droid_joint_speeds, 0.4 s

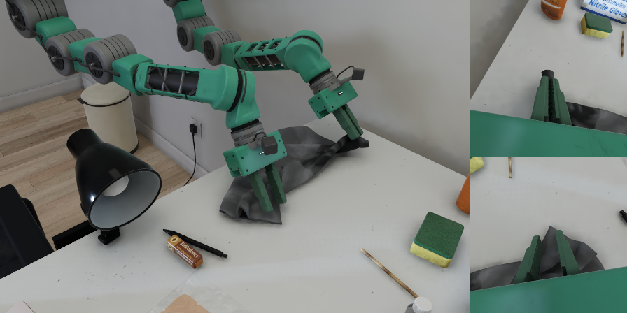R joints -10 61 24 16 149 78 -10, 811 -119 766, 58 -3 -82, -3 -100 2, 27. L joints -7 34 44 33 150 75 -9, 796 170 795, 74 5 -67, 7 -100 0, 5. Torso joints 85. Base. Camera 1179 -544 1290, -61 53 -58, 65 76 0

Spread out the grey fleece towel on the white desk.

[-0.02, 0.05, -0.05, -0.03, 0.05, -0.01, -0.13, 0.52, 0.00, 0.00, 0.00, 0.00, 0.00, 0.00, 0.00, 0.93, 0.000, 0.000, 0.000, 0.000]
